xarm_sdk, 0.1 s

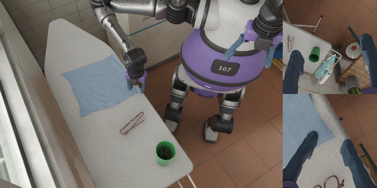R 322 -372 917, 0 0 -100, 3 100 0, 43. L 377 -10 1295, 0 0 -100, 0 100 0, 100. Camera 891 -199 1829, -51 -13 -85, -25 97 0
right.set_servo_cartesian([322.0, -371.7, 917.5, -179.9, 0.3, 178.2])
right.set_gripper_position(362)
left.set_servo_cartesian([376.6, -9.9, 1294.9, -179.9, -0.1, -180.0])
left.set_gripper_position(850)

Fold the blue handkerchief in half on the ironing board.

right.set_servo_cartesian([322.0, -371.9, 917.0, -179.9, 0.2, 177.9])
left.set_servo_cartesian([376.7, -9.7, 1294.9, -179.9, -0.1, -180.0])
